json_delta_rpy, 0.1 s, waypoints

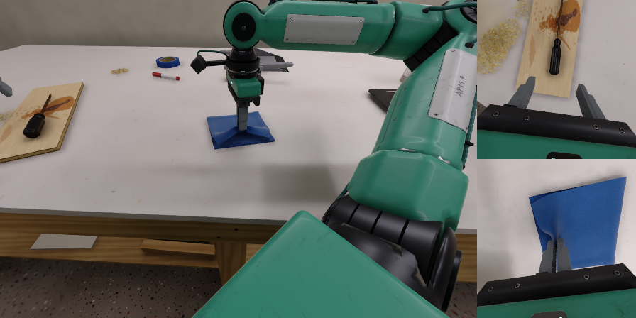R 419 -344 44, -1 1 -100, 88 -48 -1, 4. L 719 76 152, 50 -16 -85, -31 -95 0, 70. Camera 116 -57 306, 54 -50 -68, -67 -74 0

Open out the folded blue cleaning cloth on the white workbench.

{"right": {"position": {"x": 2.6, "y": -1.2, "z": 5.6}, "rotation": {"roll": -0.1, "pitch": -0.1, "yaw": 0.1}, "grip": 0.02}, "left": {"position": {"x": 0.3, "y": 0.7, "z": -0.6}, "rotation": {"roll": -0.1, "pitch": -0.1, "yaw": 0.0}}}
